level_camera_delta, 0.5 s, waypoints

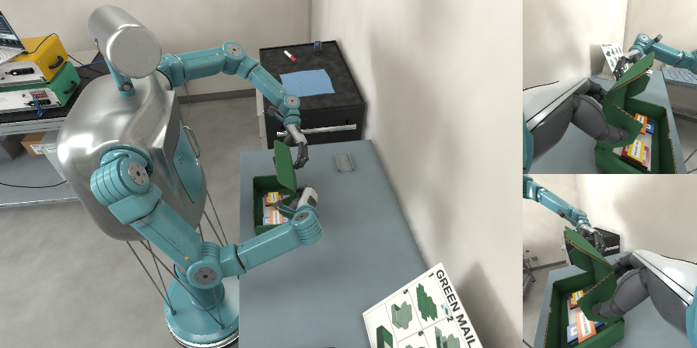R 25 816 696, -46 69 56, 68 -13 72, 62, tips 15 7 124, 21 84 125, 4 84 125. L 20 817 876, -43 69 -58, -71 13 69, 61, tips 15 -8 125, 21 -84 125, 4 -84 125. Base. Camera 988, -7 70 71, 100 9 0

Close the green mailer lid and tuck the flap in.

R449538499523486457495t500505500i500500500m500500500 L450539500480514456497t500497499i500499500m500500500 B500500500
